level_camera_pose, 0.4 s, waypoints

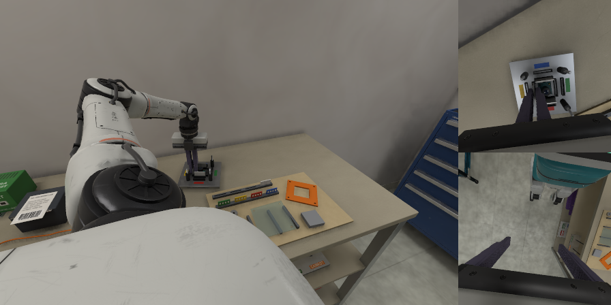R 319 187 -83, 0 100 0, -34 0 94, 128. L -151 506 652, 0 100 0, 100 0 -1, 8. Base. Head 70 33. Camera 1392, 0 54 84, 100 0 0
R580547229500600500466500594128 L462627413500600500600500499008 B500500500 E500500

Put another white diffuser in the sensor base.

L463619413500600500600500499009
